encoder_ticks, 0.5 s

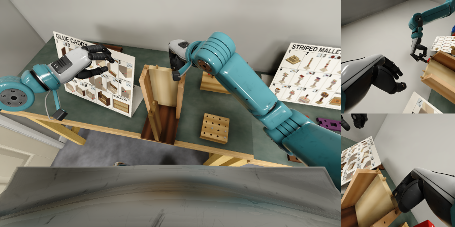R joints 40 16 -46 112 18 -76 35, 492 -9 1090, 21 18 -96, 88 39 26, 0, tips 21 44 80, 17 46 124, 6 44 74. L joints 65 81 -90 128 -87 -14 143, 435 194 1153, 64 -42 -65, -33 62 -72, 21, tips 15 -29 124, 21 -65 126, 4 -65 126. Torso joints 441. Base. Head 0 62. Camera 92 0 1479, 47 0 -88, 0 -100 0
2505,2236,1519,3321,2248,1185,2441,0,21,44,80,17,46,124,6,44,74,2782,2968,1027,3506,1053,1884,3671,21,15,-29,124,21,-65,126,4,-65,126,441,0,0,2048,2048,2755

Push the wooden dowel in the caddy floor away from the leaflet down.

2491,2238,1509,3294,2243,1203,2436,0,21,45,80,16,52,126,6,44,74,2785,2965,1029,3501,1052,1888,3675,21,15,-29,124,21,-65,126,4,-65,126,440,0,0,2048,2049,2754
